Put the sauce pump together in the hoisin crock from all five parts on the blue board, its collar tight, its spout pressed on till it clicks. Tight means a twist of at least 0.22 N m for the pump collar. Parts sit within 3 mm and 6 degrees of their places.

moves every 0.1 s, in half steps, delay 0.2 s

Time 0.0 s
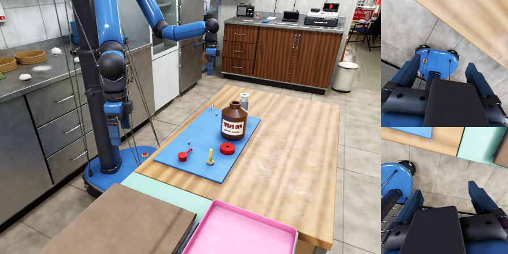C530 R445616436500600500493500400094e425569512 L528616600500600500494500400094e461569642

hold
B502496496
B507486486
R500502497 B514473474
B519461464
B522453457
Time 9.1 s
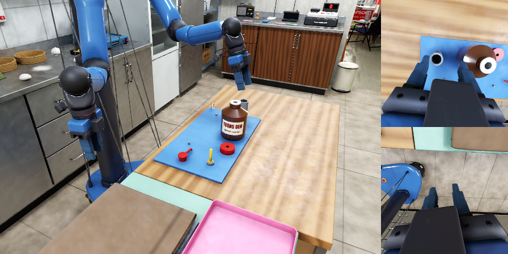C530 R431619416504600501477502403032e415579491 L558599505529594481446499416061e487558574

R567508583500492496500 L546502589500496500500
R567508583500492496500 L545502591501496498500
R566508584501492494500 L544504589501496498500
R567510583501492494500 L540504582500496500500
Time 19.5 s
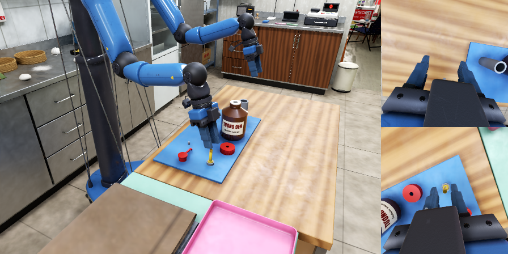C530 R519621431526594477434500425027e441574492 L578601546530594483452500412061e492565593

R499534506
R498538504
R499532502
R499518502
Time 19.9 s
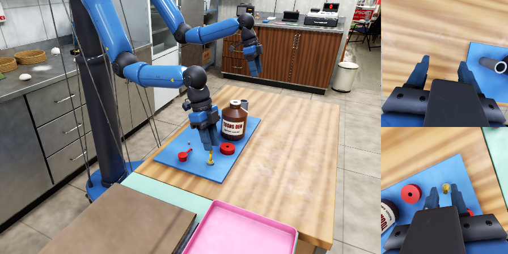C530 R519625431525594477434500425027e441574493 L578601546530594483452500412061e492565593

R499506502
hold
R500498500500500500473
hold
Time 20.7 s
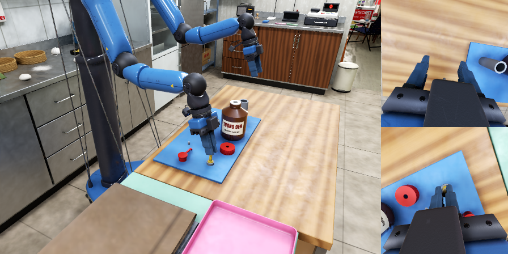C530 R519630432525594477434500425009e441575493 L578601546530594483452500412061e492565593

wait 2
R502474505500496500500
R507448513500490500500
R518428534500480500500
R526416550500470500500
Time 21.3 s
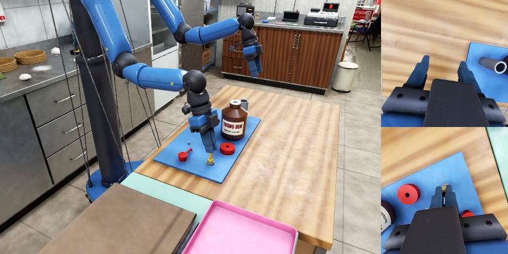C530 R520626432526594478436500424008e441575493 L578601546530594483452500412061e492565593

R530412559500464500500
R536414562502464501500
R536420564502464501500
R538426570500464500500
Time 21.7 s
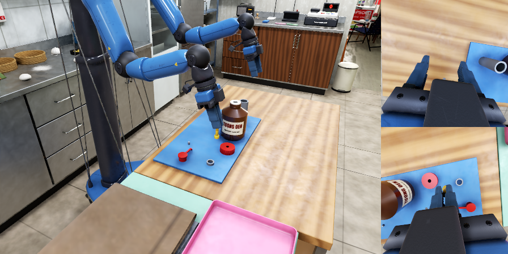C530 R525608443531594484455499411008e442574495 L578601546530594483452500412061e492565593

R541434578500464500500
R545446582502464501500
R548466589502464501500
R547488590501464498500
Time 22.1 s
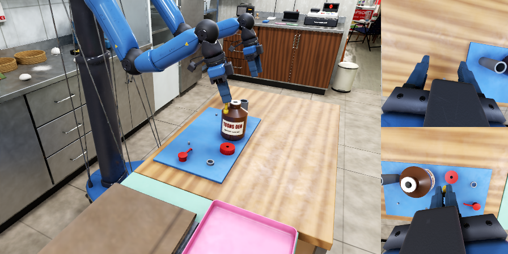C530 R534592459533594493481499402008e449572496 L578601546530594483452500412061e492565593

R538504574501472498500
R528508551500480500500
R514506525500490500500
R503500506
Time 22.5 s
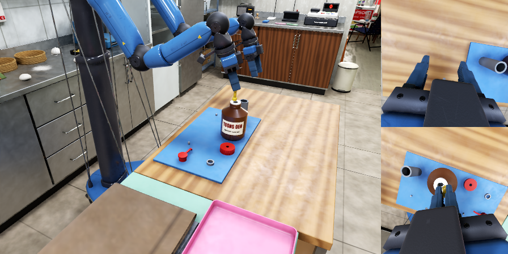C530 R544591477534594501504500400008e455569500 L578601547530594483452500412061e492565593

hold
hold
hold
hold
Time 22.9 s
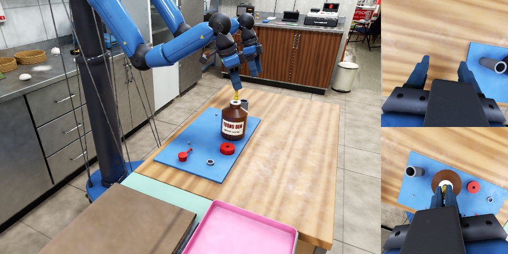C530 R545591479534594502507500400008e456569501 L578601546530594483452500412061e492565593

R499508502
R498518504
R499520502
R500520500
R500520500
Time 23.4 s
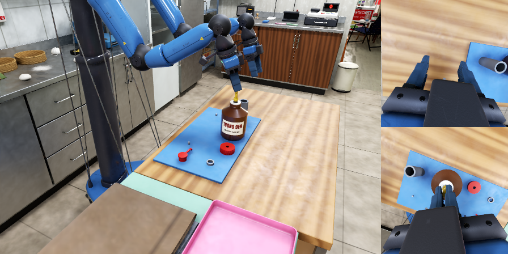C530 R545593479534594502507500400008e455570501 L578601546530594483452500412061e492565593

R499518502
R500510500
R500502500
hold
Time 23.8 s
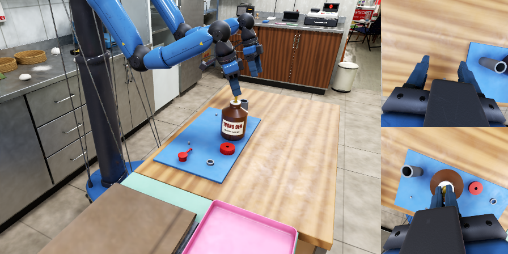C530 R545597479534594502507500400008e454571502 L578601546530594483452500412061e492565593

hold
hold
R500500500500498500514
R500500500500498500512
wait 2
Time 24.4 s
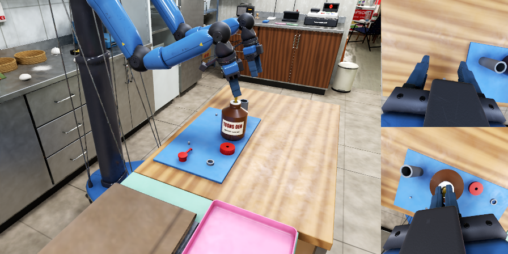C530 R545598479534594502508500400008e454571502 L578601546530594483452500412061e492565593

R497494501
R496476500499496502500
R489466499497490505500
R462492491493482510500
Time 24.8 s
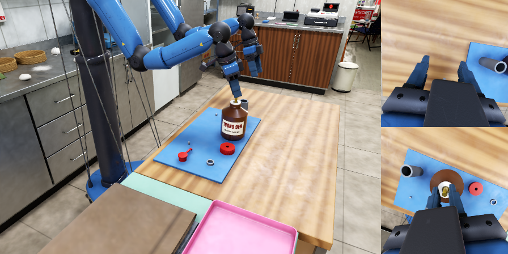C530 R544597479534594503508500400020e455570502 L578601546530594483452500412061e492565593

R432532483491476513540
R424558476492472516540
R433568469492472516540
R456574459493472514540
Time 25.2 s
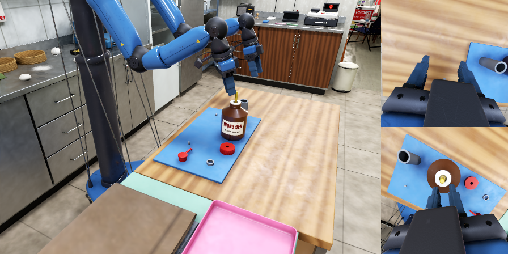C530 R537597477527596502521496402020e451572501 L579601546530594483452500412061e492565593

R483578450494472515540
R507574443494474515538
R525568439494474515500
R532564440494474515500
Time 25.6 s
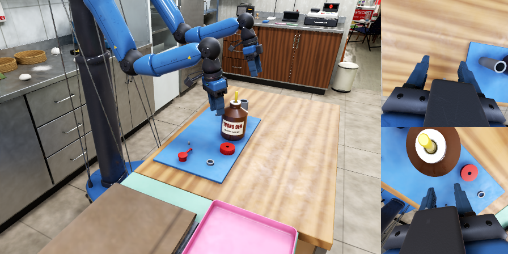C530 R527615467514599502545495411053e449572498 L578600546530594483452500412061e492565593

R531558444495476513500
R527544453497480510500
R520530465499486506500
R511516483498492504500
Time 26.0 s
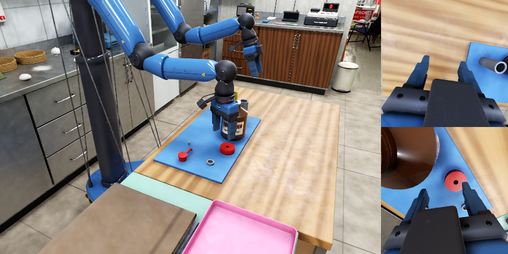C530 R533628455503600501560499420070e459564491 L579601546530594483452500412061e492565593

R505504496
hold
hold
R500498500
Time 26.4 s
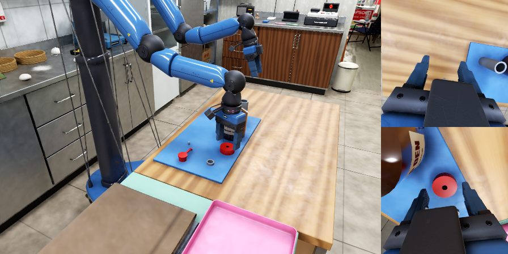C530 R535633451499600500566501425070e466557487 L578601546530594483452500412061e492565593

hold
hold
R500498500
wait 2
R498510499
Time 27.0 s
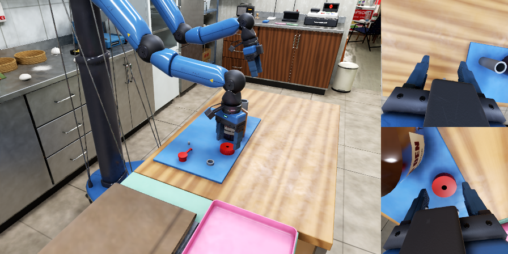C530 R535633451500600500566500424070e466557487 L578601546530594483452500412061e492565593

R497522501
R499526502
R502520501
R500510500
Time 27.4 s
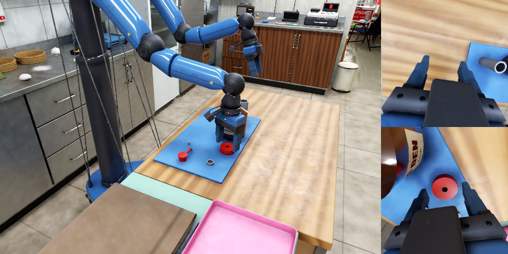C530 R535636451500600500565500424070e467557487 L578601546530594483452500412061e492565593

hold
hold
R499500502500500500472
hold
R500500500
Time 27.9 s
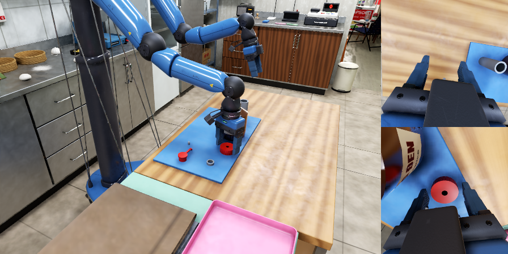C530 R535638451500600500566500424070e468556486 L578601546530594483452500412061e492565593

R501500498
hold
hold
hold
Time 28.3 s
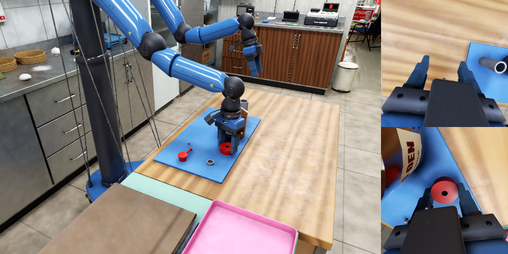C530 R535638451500600500566500424051e468556486 L578601546530594483452500412061e492565593

hold
R502474501499494497500
R507446504499486497500
R511428508498476499500
R515420510496468500500
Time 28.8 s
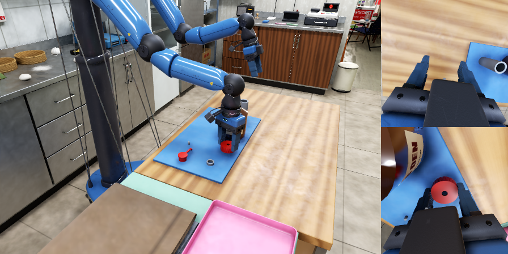C530 R536634451501600500568499427051e467557487 L578601546530594483452500412061e492565593

R517418511495464497500
R519416512495462497500
R519416512496462498500
R519416510496462498500
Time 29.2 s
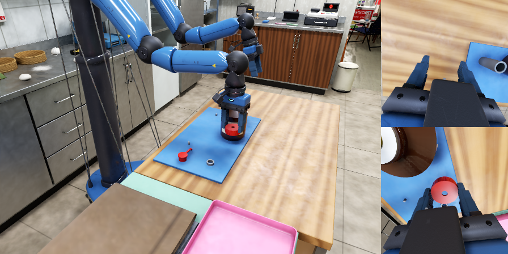C530 R539617453503600497584495446051e465559490 L578601546530594483452500412061e492565593

R518416514497464496500
R515420524497464496500
R512428538496462495500
R510440555496462495500
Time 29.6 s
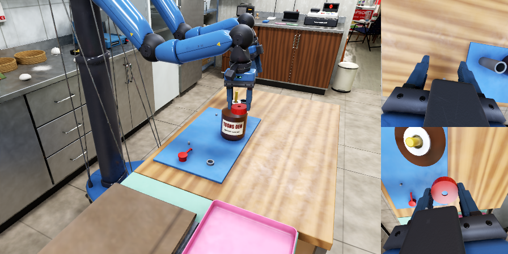C530 R543598456507600495596492472051e468557491 L578601546530594483452500412061e492565593

R501464571497464496500
R494488580498464499500
R492506571499468502500
R495512554501476503500
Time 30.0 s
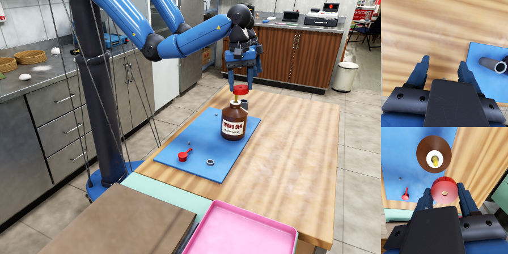C530 R544587472512599495599489505051e468560498 L578601546530594483452500412061e492565593

R497510528503486504500
hold
hold
R498498499
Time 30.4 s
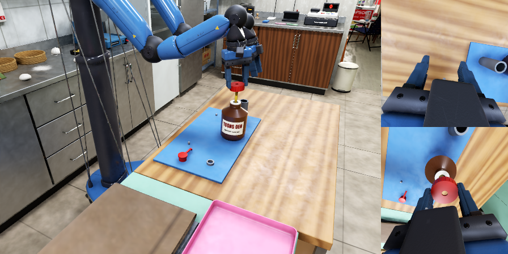C530 R544589479510599497598491517051e467561501 L578601546530594483452500412061e492565593

hold
R499502502
R499516502503500508500
R499530502503500515500
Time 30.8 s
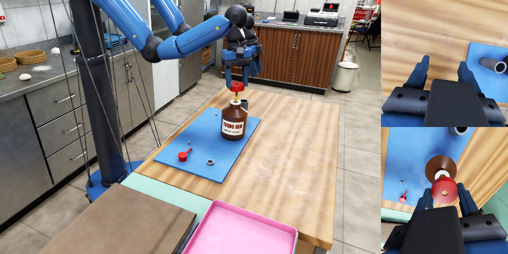C530 R544589479510599497598490516051e467561501 L578601546530594483452500412061e492565593

R500530500502500513500
R500528500503500508500
R500528500
R500528500
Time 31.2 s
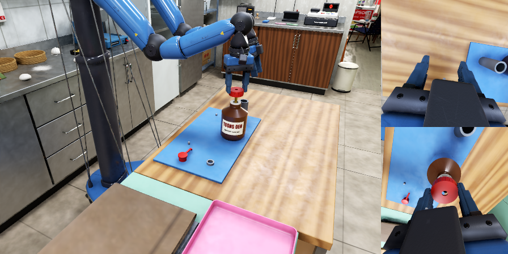C530 R544595479501600499599499516051e469560500 L578601546530594483452500412061e492565593

R498524499
R497520501
R500518500
R500516500
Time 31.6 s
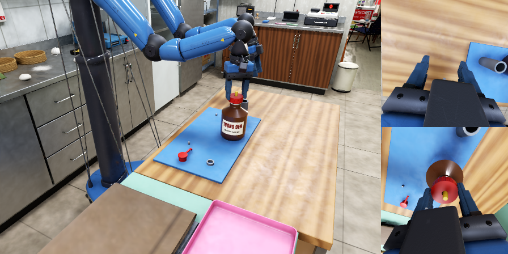C530 R544601479501600500599499516051e469560500 L578601546530594483452500412061e492565593

R500510500
hold
hold
R500504500500546500500
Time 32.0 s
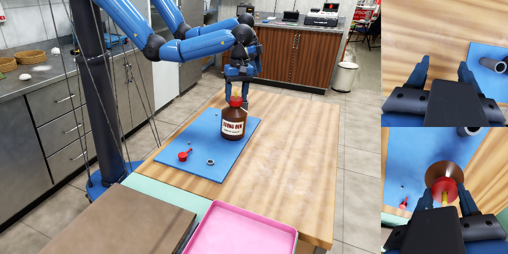C530 R544603479500600500599500516051e468560500 L578601546530594483452500412061e492565593

R500504500500590500500
R499504502501604498500
R500504500500606500500
R500504500500606500500
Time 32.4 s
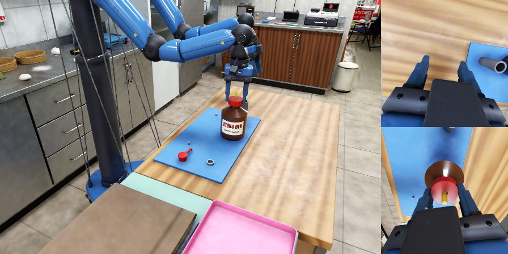C530 R544603479500600500596500473051e468560500 L578601546530594483452500412061e492565593

R500504500501606498500
R500504500501606498500
R500504500501606498500
R500504500501606498500
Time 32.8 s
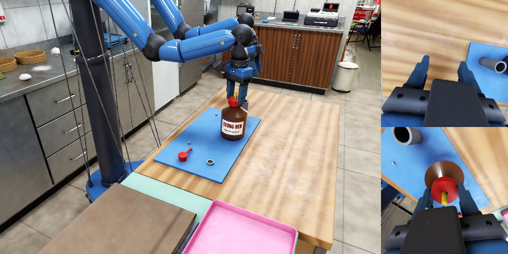C530 R544604479500600500538500408051e468560500 L578600546530594483452500412061e492565593

R500504500501606498500
R500504500501606498500
R500504500501608498500
R500504500501606498500
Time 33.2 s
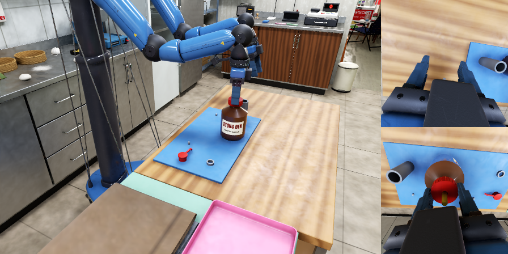C530 R544604479500600500459500409051e468560500 L578600546530594483452500412061e492565593

R500504500501606498500
R500504500501606498500
R500504500501606498500
R500504500501606498500
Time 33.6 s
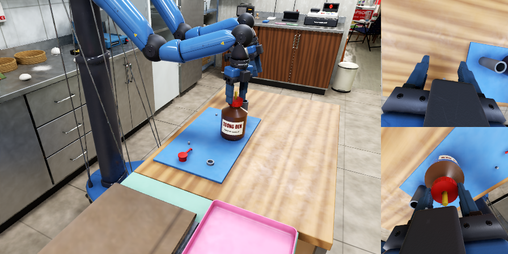C530 R544604479500600500406500466051e468560500 L578601546530594483452500412061e492565593

R500504500501606498500
R500504500501606498500
R500504500501606498500
R498504499501606498500
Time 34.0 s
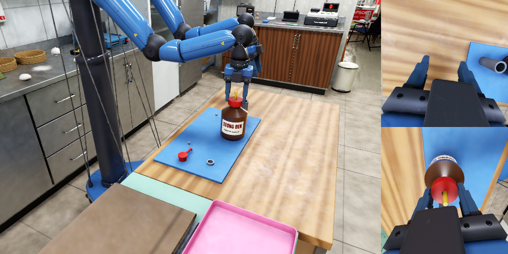C530 R544604479500600500411500545051e468560500 L578601546530594483452500412061e492565593

R498504499501606498500
R500504500500606500500
R500504500500600500500
R498504499501572498500
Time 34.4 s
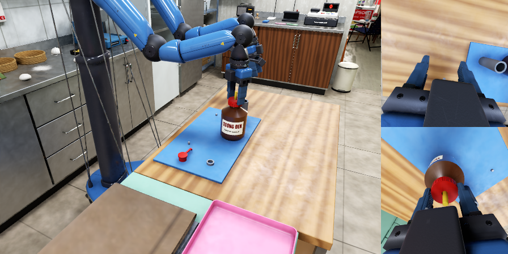C530 R544604479500600500461500592051e468560500 L578601546530594483452500412061e492565593

R498504499500538500514
R500504500500516500513
hold
hold
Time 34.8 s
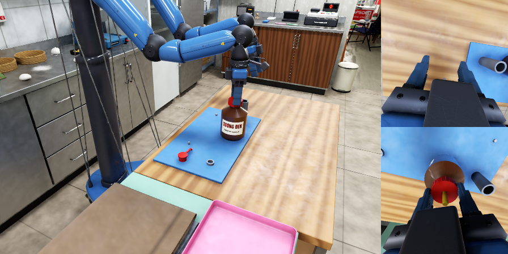C530 R544604479500600500505500600051e468560500 L578601546530594483452500412061e492565593

hold
hold
hold
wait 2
R498500499500456500500
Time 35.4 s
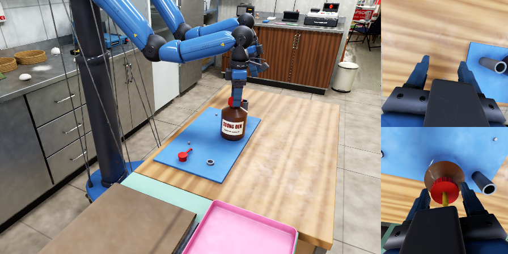C530 R544605479500600500506500600064e468560500 L578601546530594483452500412061e492565593

R498500499498410499500
R499500502498394499500
R499498502500392500500
R500498500500394500500
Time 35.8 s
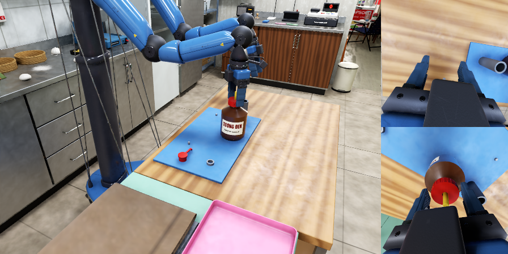C530 R544605479500600500463500593064e468561500 L578601546530594483452500412061e492565593

R500500500500394500500
R500500500500394500500
R500498500500394500500
R500500500500392500500
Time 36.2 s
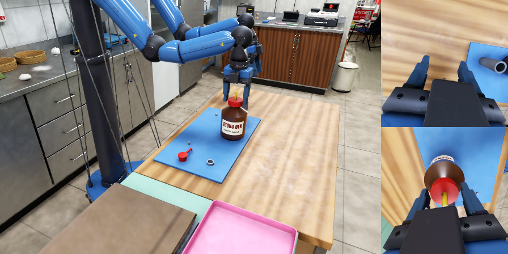C530 R544605479500600500407500536064e468561500 L578601546530594483452500412061e492565593

R500500500498392499500
R500500500498394499500
R499500502500394500500
R500498500500394500500
